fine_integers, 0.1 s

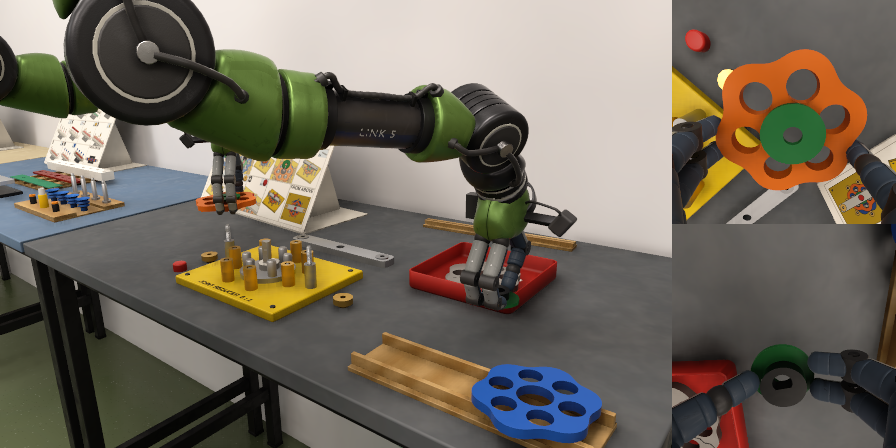R 490 -356 900, 1 0 -100, -100 -5 -1, 36, tips 0 -27 129, 12 26 130, -12 26 131. L 514 202 951, 0 0 -100, 77 64 0, 100, tips 0 59 146, 12 -58 147, -12 -56 147. Base. Camera -124 -647 1202, 71 65 -29, 67 -74 -4
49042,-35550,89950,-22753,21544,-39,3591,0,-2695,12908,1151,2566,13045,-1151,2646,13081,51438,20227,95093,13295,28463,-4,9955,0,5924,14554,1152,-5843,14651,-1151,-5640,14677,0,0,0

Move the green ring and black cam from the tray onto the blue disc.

43948,-39098,89968,-22125,22255,-49,2098,0,-2418,12823,1152,2381,12985,-1152,2365,12992,51437,20240,95119,13298,28468,12,8505,0,4140,14664,1151,-4291,14757,-1152,-4297,14779,3,2,-1
